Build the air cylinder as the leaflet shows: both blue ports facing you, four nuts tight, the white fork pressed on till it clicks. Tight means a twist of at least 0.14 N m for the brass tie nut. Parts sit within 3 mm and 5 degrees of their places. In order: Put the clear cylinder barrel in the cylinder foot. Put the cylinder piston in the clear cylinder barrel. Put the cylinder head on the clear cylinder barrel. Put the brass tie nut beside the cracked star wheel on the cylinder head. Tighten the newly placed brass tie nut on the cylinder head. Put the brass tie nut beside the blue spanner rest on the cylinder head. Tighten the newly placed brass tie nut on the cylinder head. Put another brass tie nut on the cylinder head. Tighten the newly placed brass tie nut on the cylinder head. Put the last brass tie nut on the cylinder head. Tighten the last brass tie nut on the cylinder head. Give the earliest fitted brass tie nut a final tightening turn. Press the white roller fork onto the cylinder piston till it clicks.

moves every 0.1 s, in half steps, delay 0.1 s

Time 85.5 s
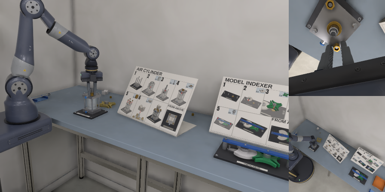C517 R431602567500600500592500539020e372492536

R500500500500392500500
R500500498502392500500
R500500500502394500500
R500500500500394500500
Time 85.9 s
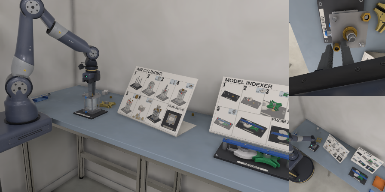C517 R431602567500600500523500597020e372492536

R500500500500392500500
R500500498500392500500
R500500498500394500500
R500500500500392500500
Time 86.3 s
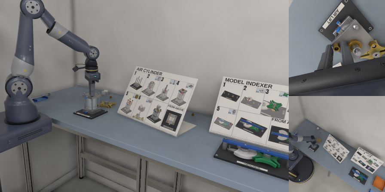C517 R431602567500600500453500588020e372492536

R500500500502394500500
R500500500502392500500
R500498498500392500500
R500498500500390500500
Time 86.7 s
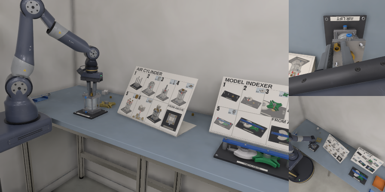C517 R431602567500600500401499516020e373492536

R500500500500392500500
R500500500500394500500
R500500500502394500500
R500500498502390500500
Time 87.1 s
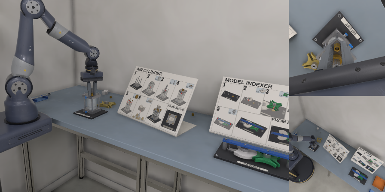C517 R431602567499600500421499439020e373492537

R500500498502398498480
R500500500500436498500
R498500500500478500500
hold
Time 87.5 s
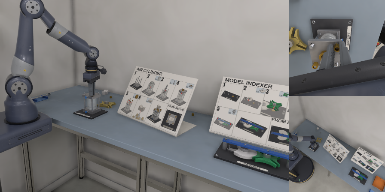C517 R431602567500600500478500402013e372492536

hold
hold
hold
R500500500500546500500
R500500500500592500500
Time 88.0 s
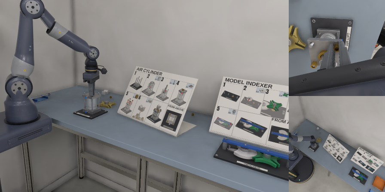C517 R431602567500600500480500402012e372492536

R500500500500608500500
R500500500500608500500
R500500500500608500500
R500500500500608502500
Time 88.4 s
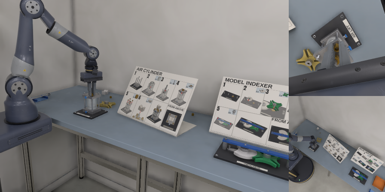C517 R431602567500600500418500443012e372492536

R500500500500608502500
R500500500500608500500
R500500500498606500500
R500500500500608502500
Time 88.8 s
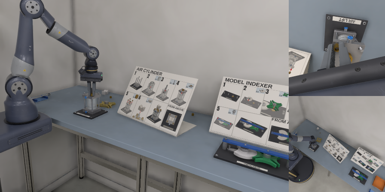C517 R431602567500600500402500521012e372492536

R500500500500610500500
R500500500500608500500
R500500500500606500500
R500500500500606500500
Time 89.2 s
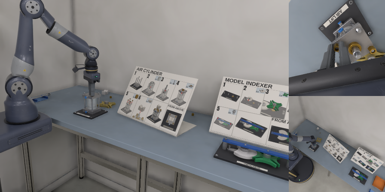C517 R431602567500600500450500586012e372492536

R500500500500608500500
R500500500500608500500
R500500500500608500500
R500500500500610502500
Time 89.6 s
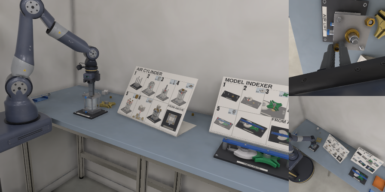C517 R431602567500600500528500596012e372492536

R500500500500608502500
R500500500498606500500
R500500500498606500500
R500500500500610500500
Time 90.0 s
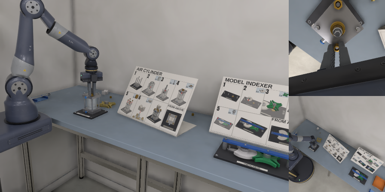C517 R431602567500600500590500544012e372492536

R500500498500608500500
R500500498500608502500
R500500500500608502500
R500500500498602500510
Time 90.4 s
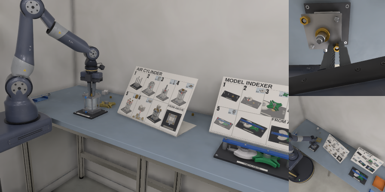C517 R431602567500600500593500463012e373492536

R500500500498562500508
hold
hold
hold
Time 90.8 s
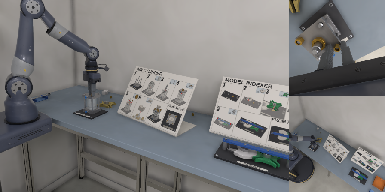C517 R431603567500600500565500424020e373492536

hold
R500498498502456500500
R500498498502410500500
R498500500500396500500
R498500500500394500500
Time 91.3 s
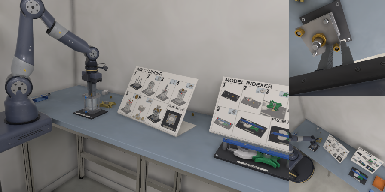C517 R431602567500600500587500450020e373492536

R500500500500392500500
R500500498500394500500
R500500500502394500500
R500498500502394500500
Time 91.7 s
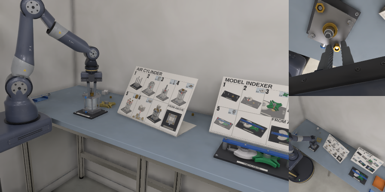C517 R431603567500600500596500528020e373492536

R500498500500394500500
R500500498500394500500
R500500498500394500500
R500500500500392500500
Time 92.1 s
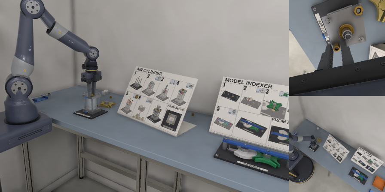C517 R431602567500600500545500589020e373492536

R500500500500394500500
R500500500502394500500
R500500500502394500500
R500498498500392500500
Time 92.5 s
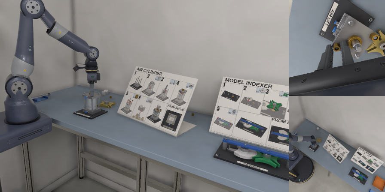C517 R431603567500600500466500594020e373492536

R498498498500392500500
R498500500500394500500
R500500500500394500500
R500500500500394500500
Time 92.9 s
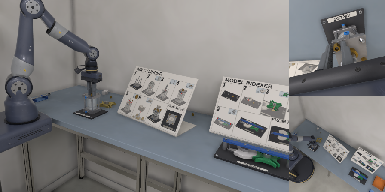C517 R431602567500600500408500539020e372492536

R500500500500392500500
R500500500502394500500
R500500498502392500500
R500500498500392500500
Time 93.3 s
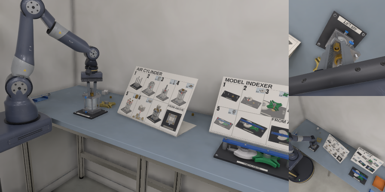C517 R431603567500600500408500460020e373492536

R500498500500394500500
R500498500502400500480
R500500500502438500500
R500500498500476498500
